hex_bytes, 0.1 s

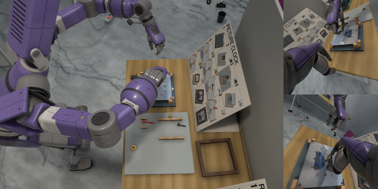R 35 978 629, 0 100 0, 34 0 94, 7, tips 17 31 107, 18 61 108, 6 44 67, -10 42 60. L 32 966 820, 0 100 -1, -64 1 77, 16, tips 15 -25 125, 15 -68 125, 6 -43 74, -10 -41 66. Base. Camera 1043, -3 86 50, 100 4 0

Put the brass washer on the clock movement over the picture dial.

8077FA85F800800800F4D800800800800800800800800800800800800800800800800800800D6D800800800800800800800800800800800800800800800
